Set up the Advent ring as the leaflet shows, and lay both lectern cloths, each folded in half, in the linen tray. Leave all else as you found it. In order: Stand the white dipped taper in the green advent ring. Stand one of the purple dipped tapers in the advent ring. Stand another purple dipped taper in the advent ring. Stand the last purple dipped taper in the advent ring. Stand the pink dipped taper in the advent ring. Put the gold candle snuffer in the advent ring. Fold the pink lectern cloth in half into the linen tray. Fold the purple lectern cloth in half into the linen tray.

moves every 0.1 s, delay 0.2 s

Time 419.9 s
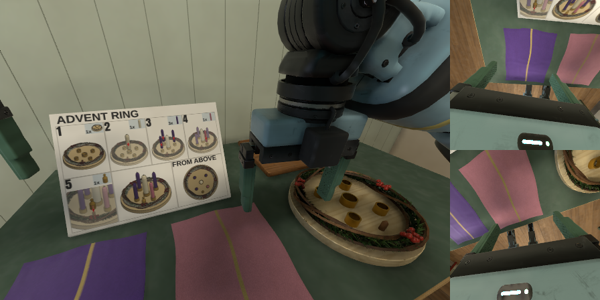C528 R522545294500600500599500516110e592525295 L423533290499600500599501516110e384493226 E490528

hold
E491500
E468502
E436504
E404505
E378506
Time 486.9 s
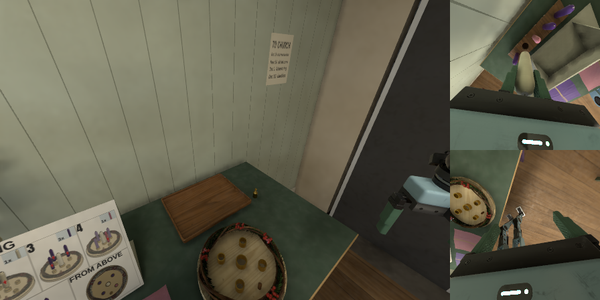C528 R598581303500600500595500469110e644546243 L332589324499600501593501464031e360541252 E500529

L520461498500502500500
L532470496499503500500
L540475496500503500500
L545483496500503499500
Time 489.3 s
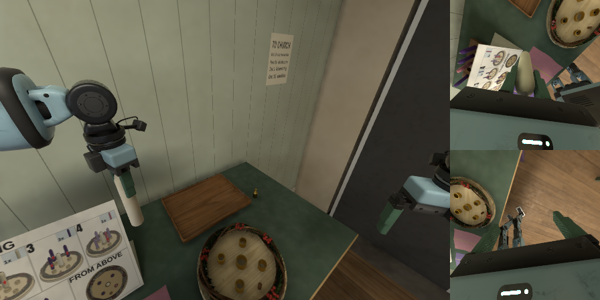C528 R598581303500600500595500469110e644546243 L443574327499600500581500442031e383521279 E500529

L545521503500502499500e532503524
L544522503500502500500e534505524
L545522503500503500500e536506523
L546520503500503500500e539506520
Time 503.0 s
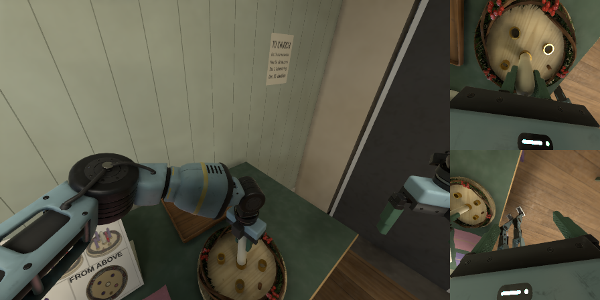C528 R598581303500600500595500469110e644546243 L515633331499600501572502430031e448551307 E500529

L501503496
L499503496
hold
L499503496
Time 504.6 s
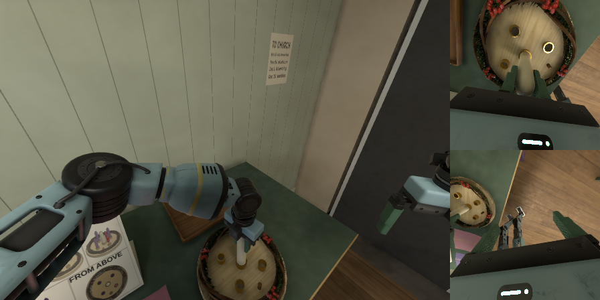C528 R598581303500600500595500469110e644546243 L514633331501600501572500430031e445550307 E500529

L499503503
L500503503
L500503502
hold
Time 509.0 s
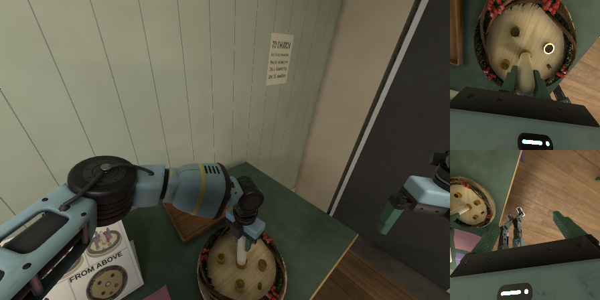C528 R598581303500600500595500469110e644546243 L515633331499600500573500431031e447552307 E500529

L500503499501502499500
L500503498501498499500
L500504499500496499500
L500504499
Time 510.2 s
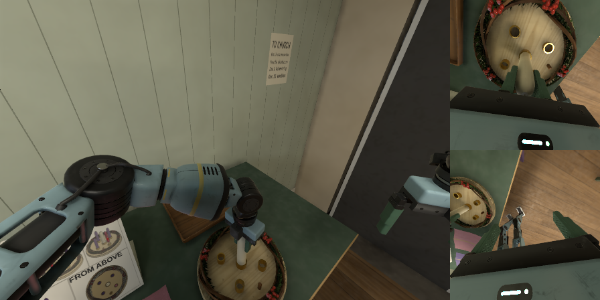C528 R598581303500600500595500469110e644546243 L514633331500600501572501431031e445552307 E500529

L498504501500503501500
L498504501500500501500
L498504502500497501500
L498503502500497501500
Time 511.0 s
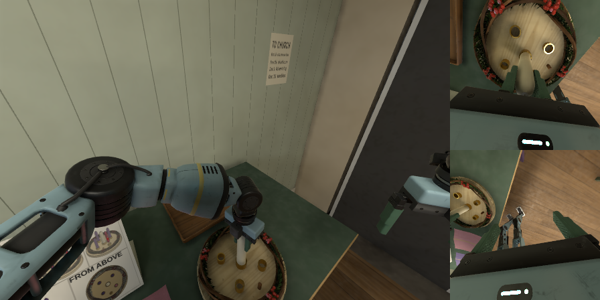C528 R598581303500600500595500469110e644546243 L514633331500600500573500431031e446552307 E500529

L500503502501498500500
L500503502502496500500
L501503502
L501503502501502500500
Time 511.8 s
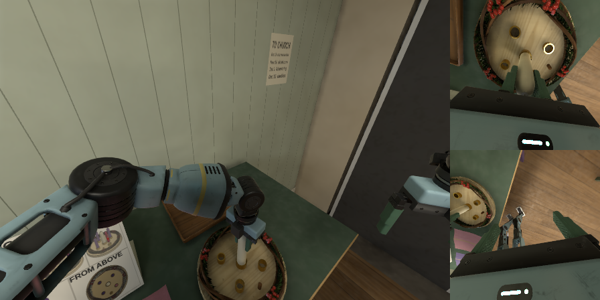C528 R598581303500600500595500469110e644546243 L515633332499600500571501430031e447553307 E500529

hold
L501503498500501499500
L501503497500503499500
L501503497499503499500
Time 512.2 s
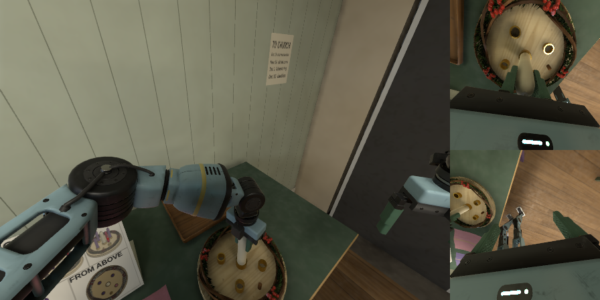C528 R598581303500600500595500469110e644546243 L515633331499600501573502431031e447552307 E500529

hold
hold
L501504498499499500500
L501506498499498500500
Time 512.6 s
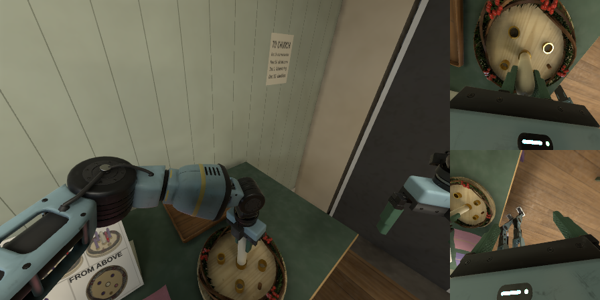C528 R598581303500600500595500469110e644546243 L515633331499600501571502429031e447552307 E500529

L500507498
L500508498
L500509498499500499500
hold
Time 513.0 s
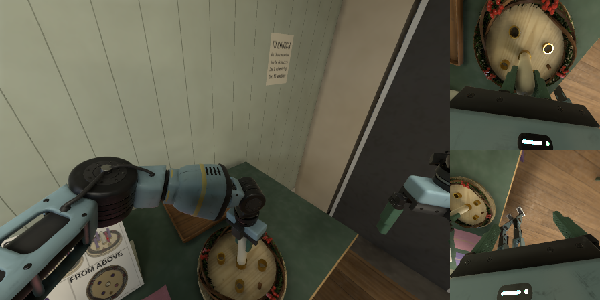C528 R598581303500600500595500469110e644546243 L515633331499600501572502430031e447553307 E500529

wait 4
L501508498
hold
hold
L500503500
L500505499
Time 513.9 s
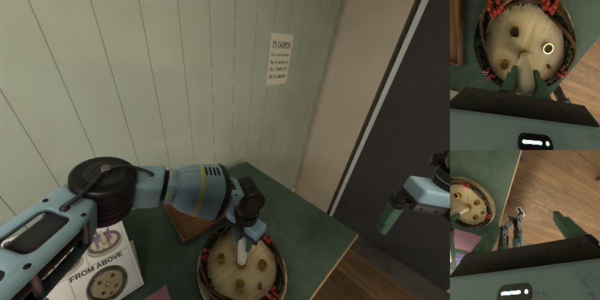C528 R598581303500600500595500469110e644546243 L515633331499600501572502431031e447553307 E500529

hold
L501504498
hold
hold
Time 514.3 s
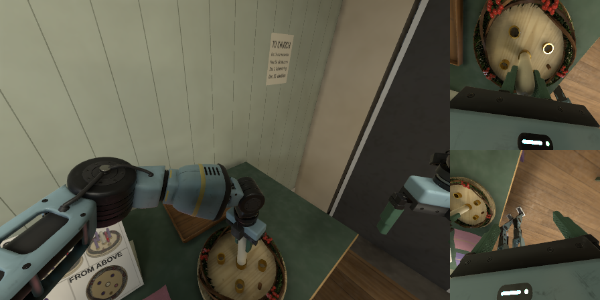C528 R598581303500600500595500469110e644546243 L515633331499600501572501430031e447553307 E500529

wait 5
L500503498
L500502498
L501501499
L501500499
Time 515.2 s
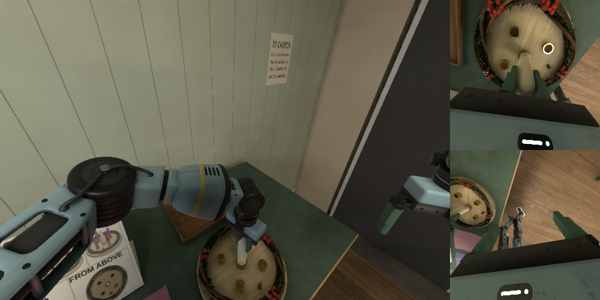C528 R598581303500600500595500469110e644546243 L515633331499600501572501430031e446553307 E500529

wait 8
L501499499
hold
hold
hold
hold
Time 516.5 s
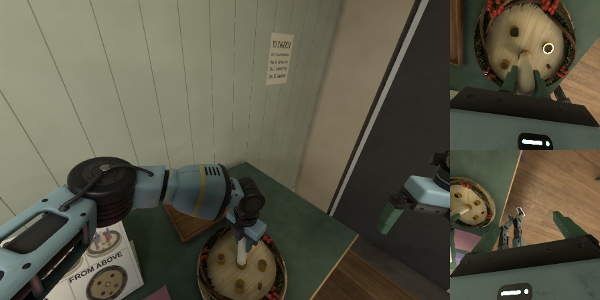C528 R598581303500600500595500469110e644546243 L515633331499600501572502430031e447553307 E500529

hold
hold
hold
L500499499
L500498500
L500498500
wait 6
L500502500
L499506500
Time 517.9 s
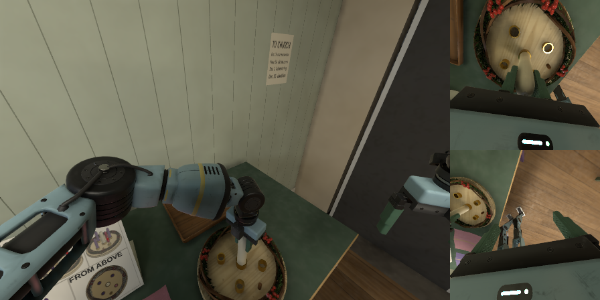C528 R598581303500600500595500469110e644546243 L515632331499600501572501430031e446552307 E500529

L499508500
L500509500
L500510500
L499511500
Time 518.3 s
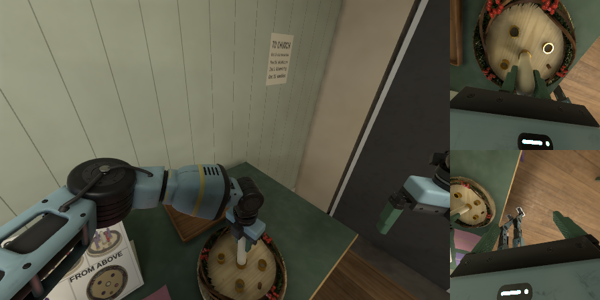C528 R598581303500600500595500469110e644546244 L515633331500600500572501430031e446553307 E500529

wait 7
L499510500
hold
hold
L500502500
L499504500
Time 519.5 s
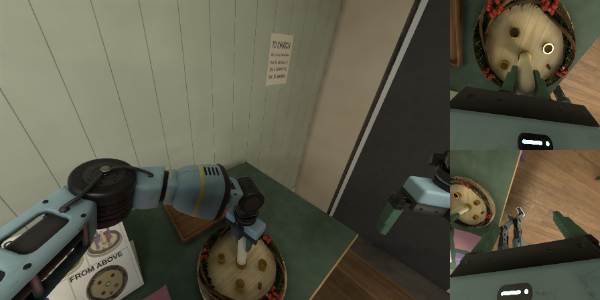C528 R598581303500600500595500469110e644546244 L515633331500600500572501430031e446553307 E500529

L499502500
L499500499
L499499499
hold
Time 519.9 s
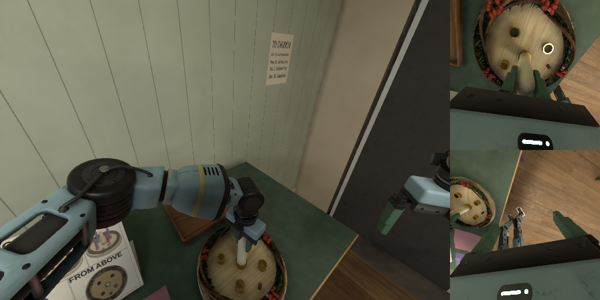C528 R598581303500600500595500469110e644546243 L515633331500600500572500430031e446553307 E500529

hold
L500500500
hold
hold
L500501500500500500519
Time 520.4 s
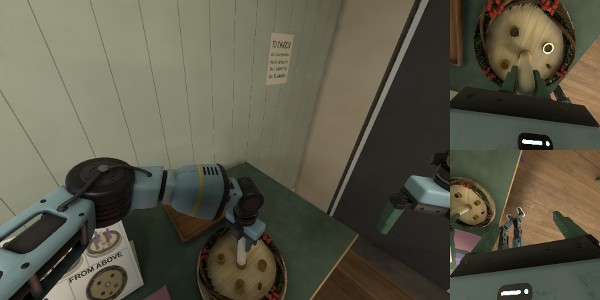C528 R598580303500600500595500469110e644546243 L515633331500600501572501430031e446553307 E500529

hold
hold
hold
hold
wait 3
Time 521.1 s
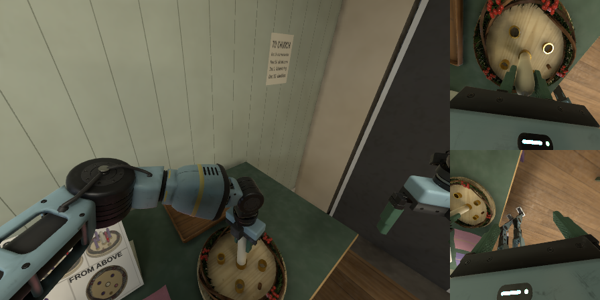C528 R598581303500600500595500469110e644546243 L515633331500600501572501430042e446553307 E500529

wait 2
L500490500
L500478500
L500466500
L499459499499500500503e496475499
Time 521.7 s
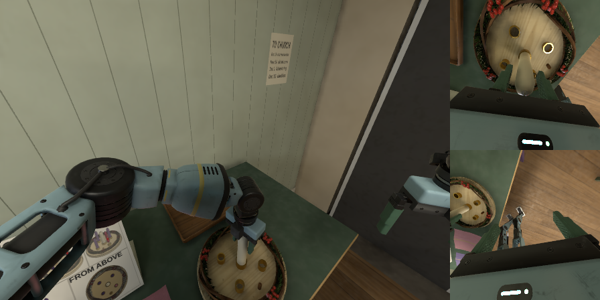C528 R598581303500600500595500469110e644546243 L515631331500600501572501430050e445552307 E500529

L494458499
L485463500500499501500
L472473501500498501496
L462481501500497500500
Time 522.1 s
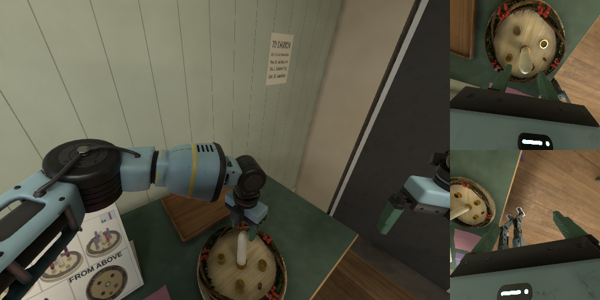C528 R598581303500600500595500469110e644546243 L514614331500600500572500430053e442542307 E500529

L456485501499497500500e459488495
L454486501499497500500e458488492
L455487501500497500500e459491490
L454487501500497500500e460492488
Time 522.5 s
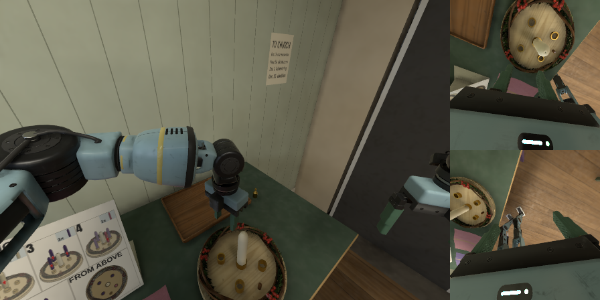C528 R598581303500600500595500469110e644546243 L498604331499600500574501433049e427536305 E500529

L454488501499497500500
L454488501499496501500
L454488500500496501500
L455488500500497500503e465495480
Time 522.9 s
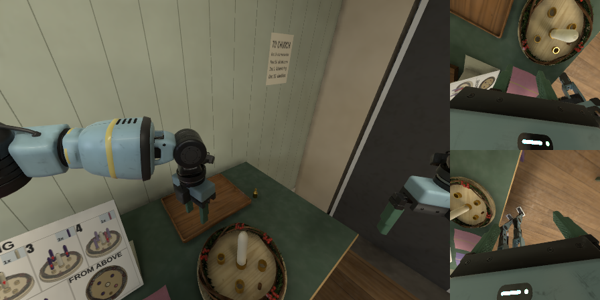C528 R598581303500600500595500469110e644546243 L478598332500600500577500437049e409532300 E500529

L454487501500497500500
L453487501500497501496
L453488501499497501500
L454487501499497500500
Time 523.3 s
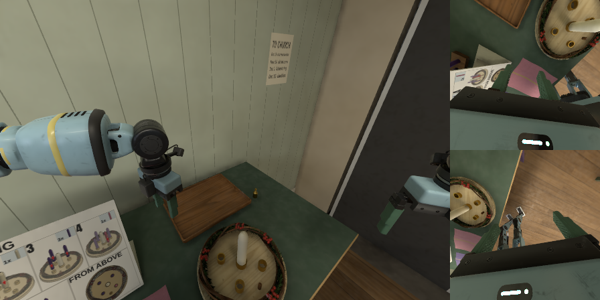C528 R598581303500600500595500469110e644546243 L457593332500600500581501441052e392531291 E500529

L454488503500497500500e475499477
L455490505500496500500e479499479
L454495507500495501500e482504482
L454498510500495501500e485505484
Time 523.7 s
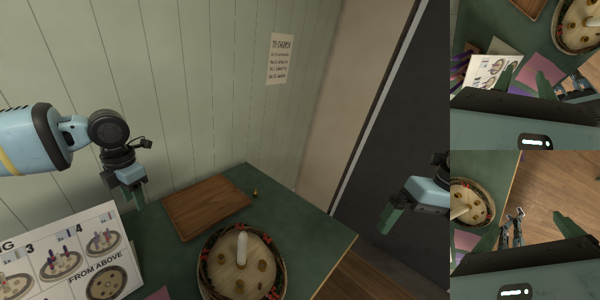C528 R598581303500600500595500469110e644546243 L437587333500600500583500445048e380531281 E500529

L454500512500496500500e488505487
L453500514500496500500e490506489
L453500514500495501500e493505492
L454500513500495501503e495504494
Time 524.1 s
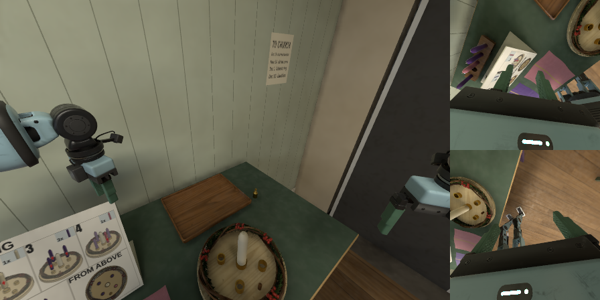C528 R598580303500600500595500469110e644546243 L416585337500600500587500451048e373533273 E500529

L454501512500495500500e496504496
L454500513500495500496
L455502513500495501500
L457506512501496501500
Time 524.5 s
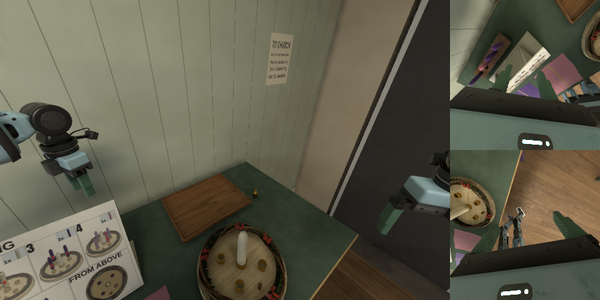C528 R598581303500600500595500469110e644546243 L396586343500600500590500457051e370535271 E500529

L463514511501497501500
L468523510
L477534508e502511506
L484542506e502513505
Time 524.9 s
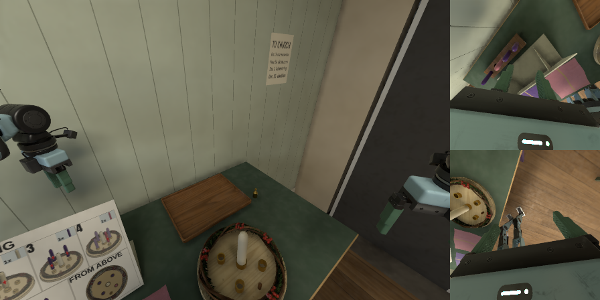C528 R598581303500600500595500469110e644546243 L377589348499600500593501463047e370538272 E500529

L491545504e501516505
L496545502e501516504
L499539500
L499525500
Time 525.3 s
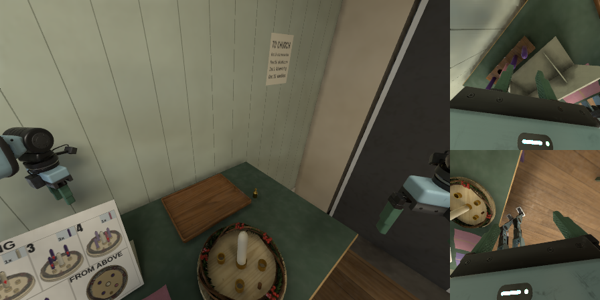C528 R598581303500600500595500469110e644546243 L369606351499600500593501463047e371544275 E500529

L499513500
L500504500
hold
hold
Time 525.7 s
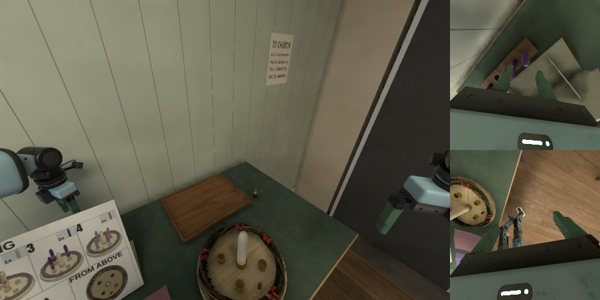C528 R598581303500600500595500469110e644546243 L368618351499600500593501463047e372549276 E500529

L500505500
L500511500
L501518501
L501523501
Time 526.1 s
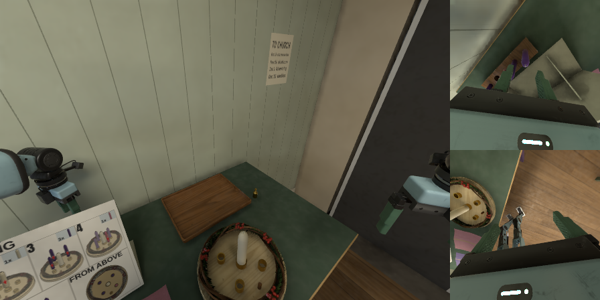C528 R598581303500600500595500469110e644546243 L368619351499600500593501463047e372549276 E500529

L501525500
L500524500
L500524500
L500523500
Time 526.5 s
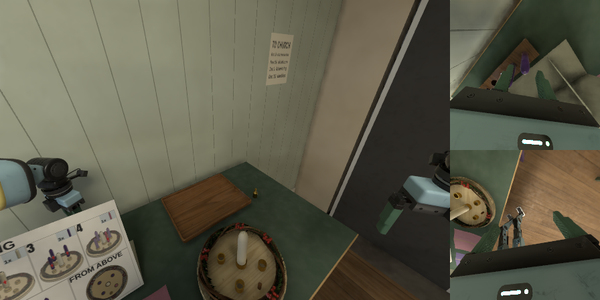C528 R598581303500600500595500469110e644546243 L369629351499600500593501463047e373554277 E500529

L499519499
L499513499e503503503
L500507500e502500503
hold
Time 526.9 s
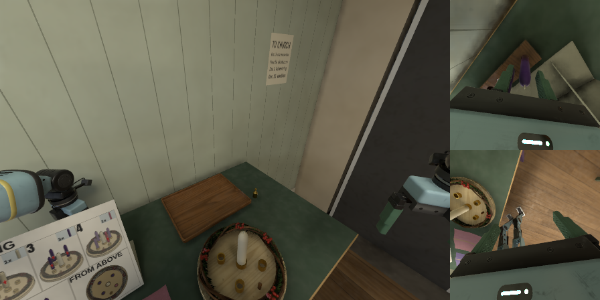C528 R598581303500600500595500469110e644546243 L369638351499600500593501463047e374558278 E500529

hold
hold
hold
hold
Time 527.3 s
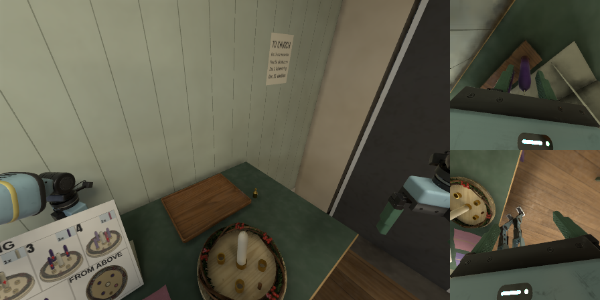C528 R598581303500600500595500469110e644546243 L369640351499600500593501463047e375558279 E500529

L500500500500500500460
L500500500500500500460
L500500500500499500460
L500500500500499500470
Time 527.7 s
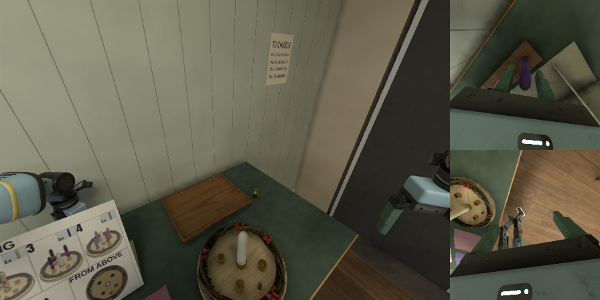C528 R598581303500600500595500469110e644546243 L369640351499600500593501463037e375558279 E500529

hold
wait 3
L500492500
L500484501
L500480501
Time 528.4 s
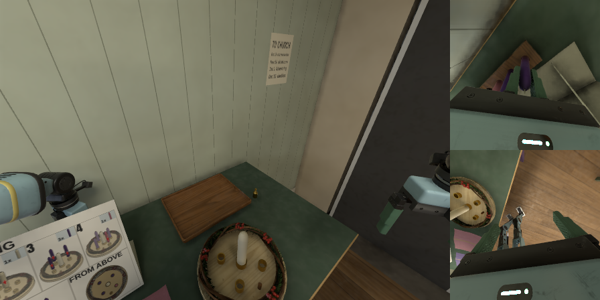C528 R598581303500600500595500469110e644546243 L369640351499600500593501464021e375558279 E500529

L500481500
L500480500
L500481500
L500489500
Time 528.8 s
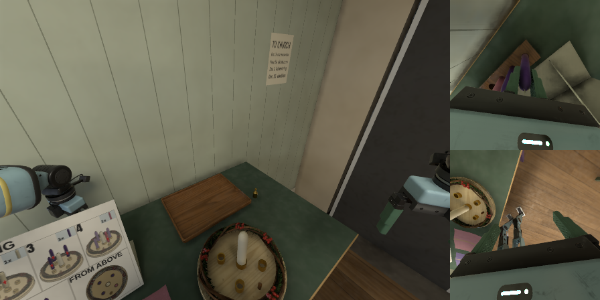C528 R598581303500600500595500469110e644546243 L369633351499600500593501464021e373555278 E500529

L500497500
hold
hold
L500477500
L500454500e497480495
